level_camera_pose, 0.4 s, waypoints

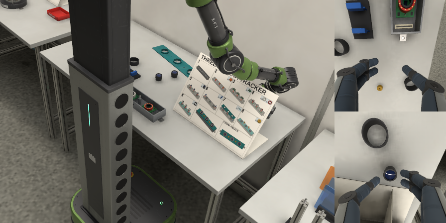R 509 1064 1327, 0 100 0, 87 0 -50, 44, tips 0 -31 145, 12 30 147, -12 30 147. L -249 1021 1677, 0 100 0, -79 0 -61, 52, tips 0 35 145, 12 -34 146, -12 -34 147. Base. Camera 1123, 5 63 77, 100 -8 0
R627766582500600500587500450044t500500500i500500500m500500500 L438755669500600500421500439052t500500500i500500500m500500500 B500500500

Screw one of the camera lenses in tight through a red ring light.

R627772582500600499586500449028t500508500i500491500m500492500
